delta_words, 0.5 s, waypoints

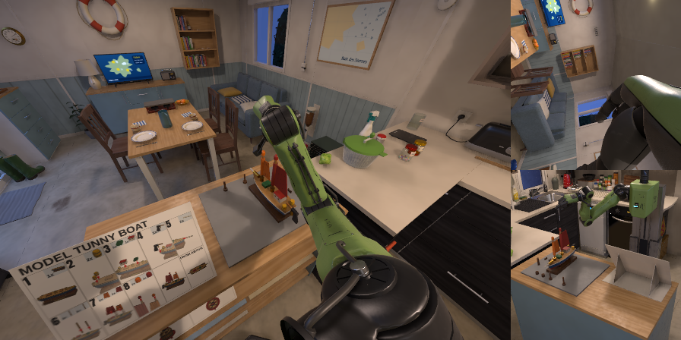R 54 241 551, 38 59 72, -57 -46 68, 42, tips 15 8 124, 15 85 125, 6 44 74, -10 40 66. Base. Head -34 40. Camera 703, 0 64 76, 100 0 0

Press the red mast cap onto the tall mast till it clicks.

done
